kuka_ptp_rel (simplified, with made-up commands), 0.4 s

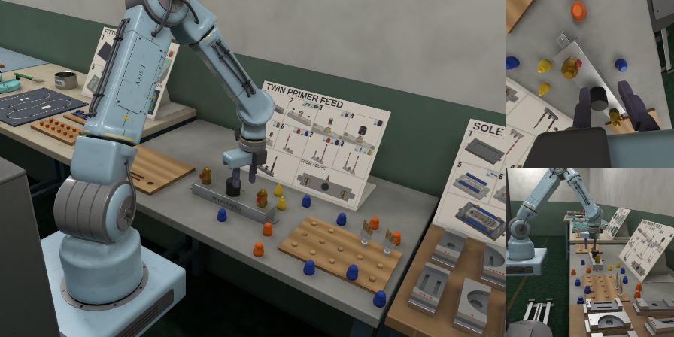R joints -20 32 -37 120 20 43 62, 481 -68 119, 0 -1 -100, -93 37 -1, 38. Torso joints 507. Base. Camera -341 -562 662, 76 45 -47, 54 -84 7

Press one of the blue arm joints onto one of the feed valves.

PTP_REL {A1 1.90, A2 -1.98, A3 4.59, A4 1.48, A5 -3.10, A6 -2.35, A7 -10.55}
